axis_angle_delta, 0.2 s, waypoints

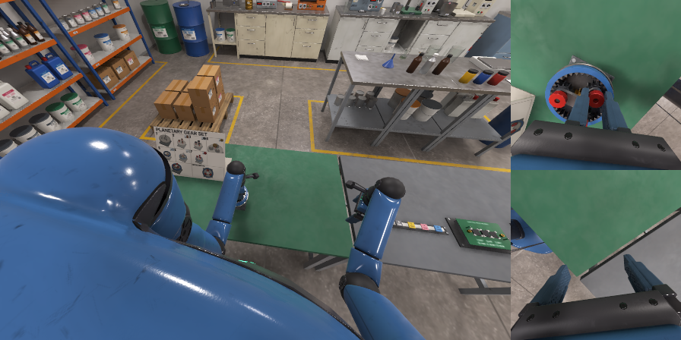R 561 -170 210, 6 6 -100, 100 -2 6, 94. L 407 327 109, 0 0 -100, -75 -66 0, 26. Base. Camera 93 39 907, 50 31 -81, 53 -85 0

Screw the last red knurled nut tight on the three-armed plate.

right position: 0.0 0.0 0.0; rotation: 0.58 0.43 0.69 0.4
left position: 0.0 0.0 0.2; rotation: 0.00 0.00 -1.00 27.4; gripper: 2.2
base: 0.1 0.0 0.0
